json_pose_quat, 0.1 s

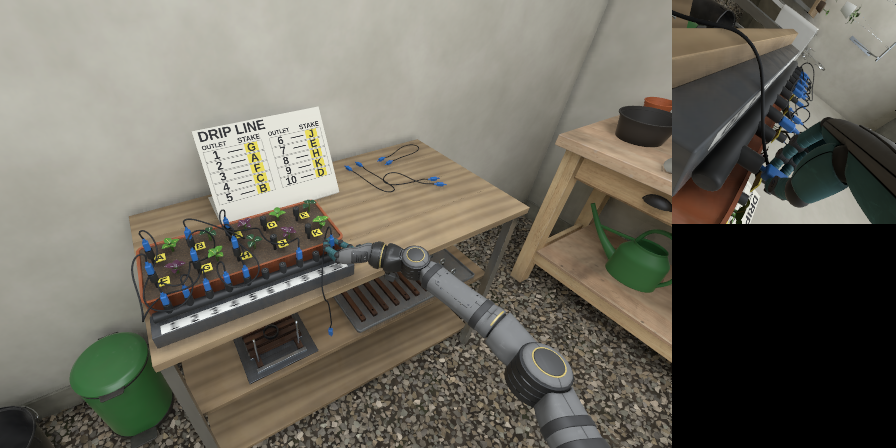R 778 103 934, 98 16 -14, -15 98 12, 7, tips 12 29 104, 19 48 105, 4 49 106. Base. Camera 153 366 1544, 71 -31 -63, -40 -92 0
{"arm": {"position": [0.778, 0.103, 0.934], "rotation": [0.648, -0.016, 0.755, 0.094], "gripper": 0.007, "thumb": [0.012, 0.029, 0.104], "index": [0.019, 0.048, 0.105], "middle": [0.004, 0.049, 0.106]}, "base": [0.000, 0.000, 0.000]}

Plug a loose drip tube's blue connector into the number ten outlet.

{"arm": {"position": [0.777, 0.102, 0.930], "rotation": [0.647, -0.016, 0.756, 0.094], "gripper": 0.000, "thumb": [0.017, 0.059, 0.089], "index": [0.017, 0.029, 0.096], "middle": [0.004, 0.039, 0.101]}}
